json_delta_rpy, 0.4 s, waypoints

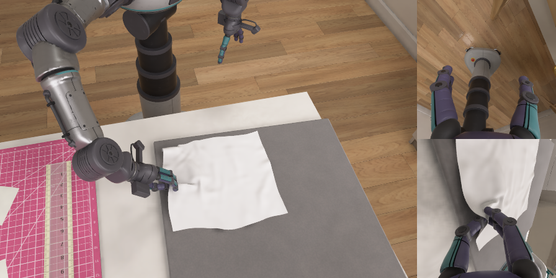R 368 -426 887, 49 45 -74, 55 50 67, 0, tips 0 -3 98, 8 2 98, -8 3 98. L 275 -24 902, 0 0 -100, 0 -100 0, 83, tips 0 50 96, 8 -49 97, -8 -49 97. Camera 583 -679 1510, -28 51 -82, 85 52 3

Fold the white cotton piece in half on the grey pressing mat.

{"right": {"thumb": {"thumb_x": 0.0, "thumb_y": 20.6, "thumb_z": -13.0}, "index": {"index_x": 0.0, "index_y": -16.0, "index_z": -9.0}, "middle": {"middle_x": 0.0, "middle_y": -16.1, "middle_z": -8.7}}, "left": {"position": {"x": 0.1, "y": -0.1, "z": 0.0}}}
